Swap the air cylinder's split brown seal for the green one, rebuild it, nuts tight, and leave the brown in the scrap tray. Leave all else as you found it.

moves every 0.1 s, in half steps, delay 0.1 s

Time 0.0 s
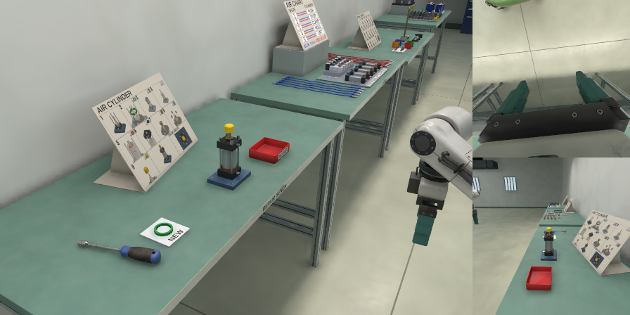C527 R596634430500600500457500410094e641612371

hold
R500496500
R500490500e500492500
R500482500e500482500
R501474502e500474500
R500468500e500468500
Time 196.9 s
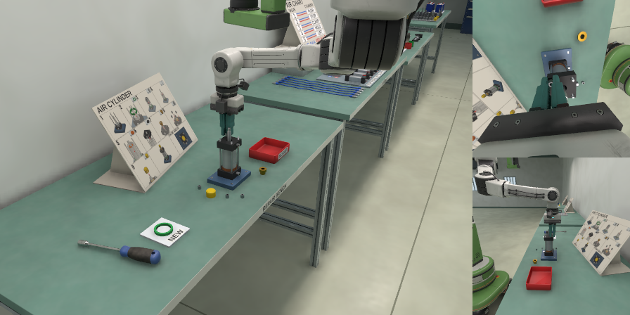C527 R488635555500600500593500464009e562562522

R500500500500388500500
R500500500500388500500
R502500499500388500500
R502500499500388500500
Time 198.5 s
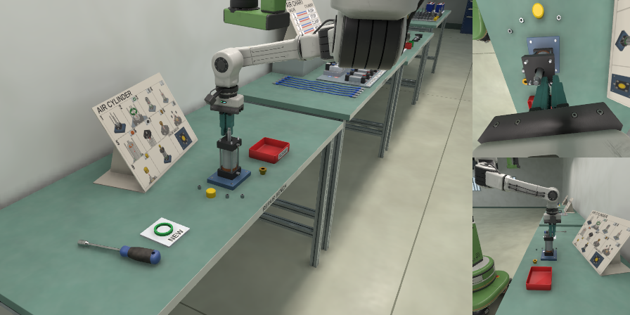C527 R488634554499600500404500528009e562554525

R501500502502388499500
R501500502502396499510
R499500503502434499505
R499500503500474500500
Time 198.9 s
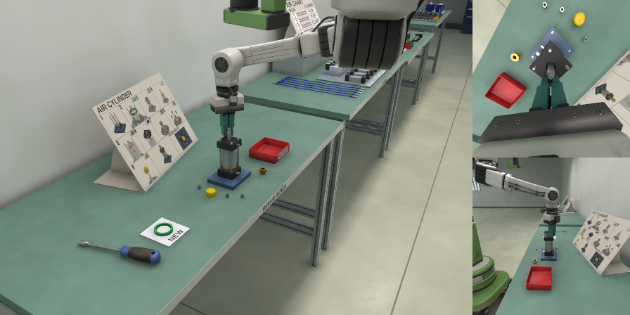C527 R488634554500600500416500446009e561552525

hold
hold
hold
R500498500502508499500
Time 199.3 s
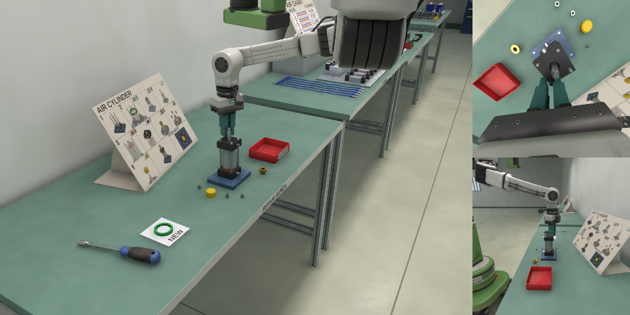C527 R488635555500600499418500442014e561552525

R500498500502544499500
R499498498500586500500e505508497
R499500498500608500500
R502500499500612500500
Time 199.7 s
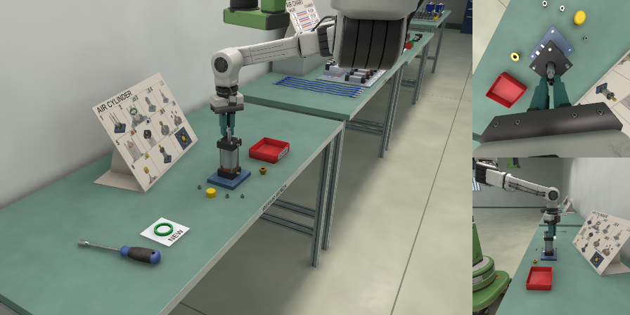C527 R488634554500600500405500470014e561552525

R500500500500610500500
R500500500501612502500
R500500500501612502500
R502498499500612500500e501514497
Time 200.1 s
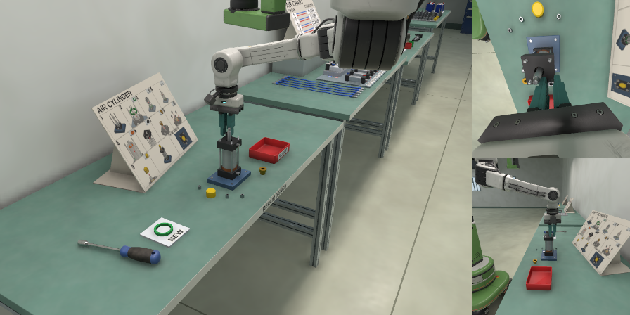C527 R488635555500600500412500547014e561554525

R502498499500612500500
R500500500500612500500
R500500500500612500500
R500500500500612500500
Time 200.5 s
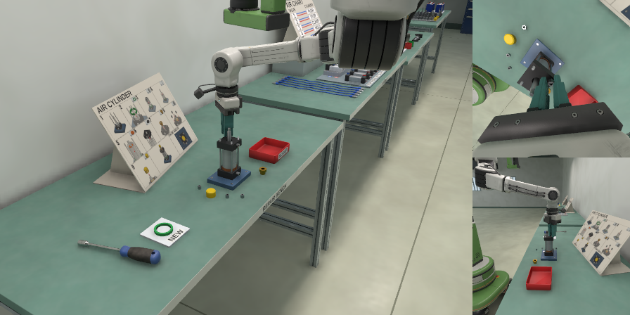C527 R488634554500600500473500596014e562556524

R500498500501612502500
R500498500501612502500
R500500500500610500500
R500500500500610500500
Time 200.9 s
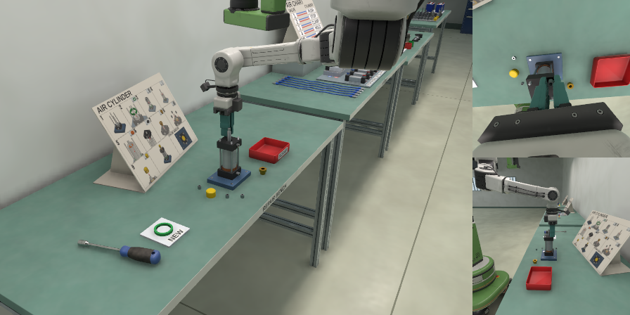C527 R488634555500600500551500586014e562557524

R500500500500612500500e502516495
R502500499500612500500
R500500500500612500500
R499498498500612500500
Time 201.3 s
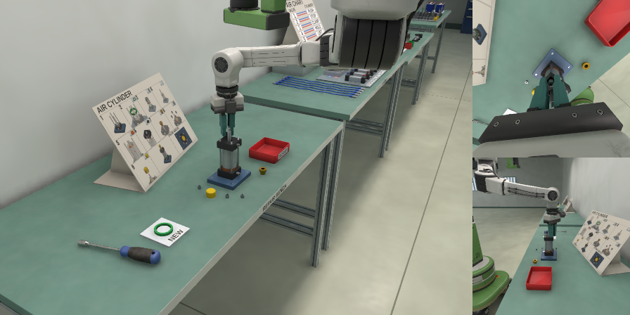C527 R488635555500600500597500523014e563560523

R499498498500612500500
R500500500500612500500
R500500500500612500500
R502500499500612500486
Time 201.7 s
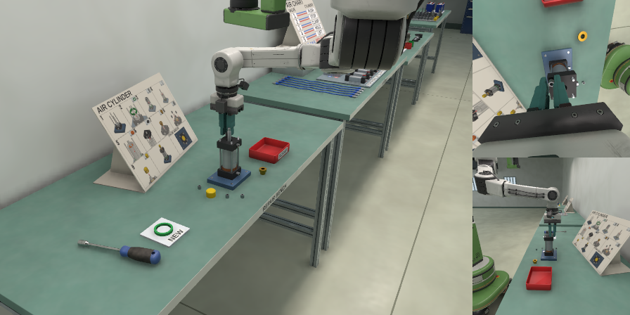C527 R488634555500600500584500446014e563562522

R500498500500612500500
R500498500500604500500e499520494
R500500500500566500500
R498500501500526500500
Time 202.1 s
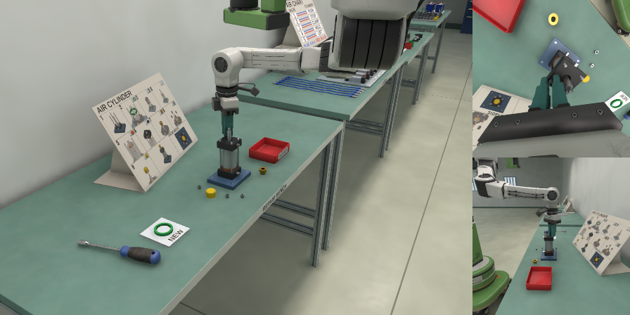C527 R488634554500600500521500402010e563565521

hold
hold
hold
hold
R500500500501454502500
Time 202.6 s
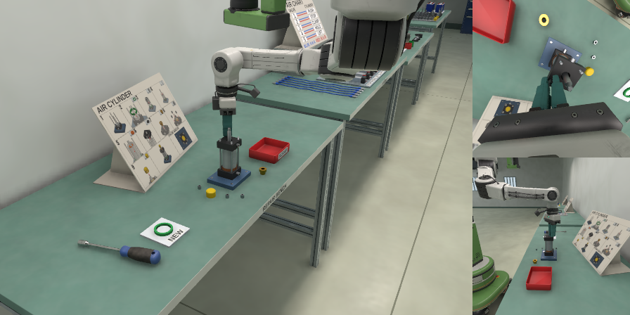C527 R488634554500600499509499400009e562566521

R500500500501410502500
R500500500500388500500
R500500500500388500500
R500500500500388500500
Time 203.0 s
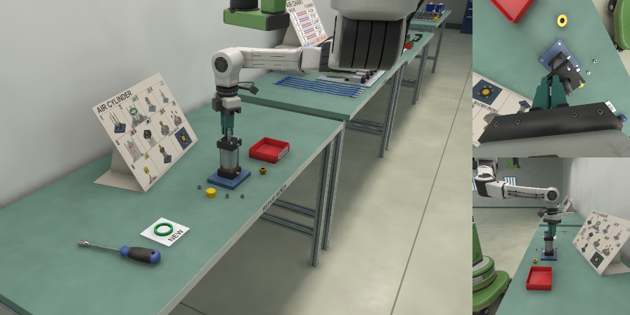C527 R488634554500600500556500417009e563564522

R500500500502388499500
R500500500500388500500
R500500500500388500500
R500500500500388500500
